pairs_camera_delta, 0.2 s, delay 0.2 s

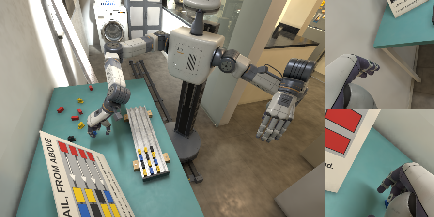R -282 115 731, -7 75 66, -95 16 -28, 26, tips 15 18 124, 15 76 126, 6 43 74, -10 40 66, -22 39 60. L 375 66 606, -7 75 66, 54 -53 66, 96, tips 15 12 123, 21 -106 124, 4 -106 125, -13 -107 122, -28 -104 102. Base. Camera 663, 7 -75 -66

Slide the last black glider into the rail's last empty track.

R: position x=-112 y=-19 z=+12 rotation rx=+0.0 ry=-1.6 rz=-1.0 thumb thumb_x=+0 thumb_y=+0 thumb_z=+0 index index_x=+0 index_y=+0 index_z=+0 ring ring_x=+0 ring_y=+0 ring_z=+0 little little_x=+0 little_y=+0 little_z=+0 | L: position x=+0 y=+0 z=+0 rotation rx=+0.0 ry=+0.0 rz=-0.1 | base forward=+0 left=+0 turn_left=+0.0
